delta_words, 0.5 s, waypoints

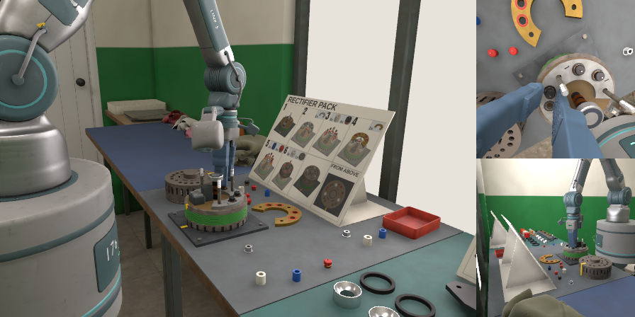R -40 306 879, -4 99 -10, -31 -10 -94, 20. Camera 399, 0 27 96, 100 0 0

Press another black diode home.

R right 2 up 4 away 6 tipaway 3 tipright 2
